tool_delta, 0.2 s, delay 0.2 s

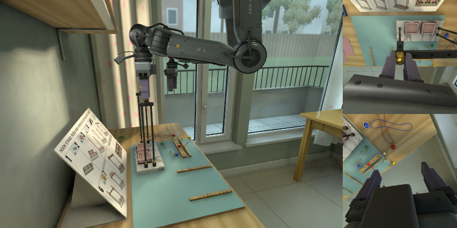R 4 166 1078, 0 100 0, 24 0 97, 94. L -101 126 658, 0 100 0, -5 0 100, 22. Base. Camera 472, -1 30 96, 100 2 0

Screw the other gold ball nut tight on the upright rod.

R500500500 L500500500500500489515 B500500500
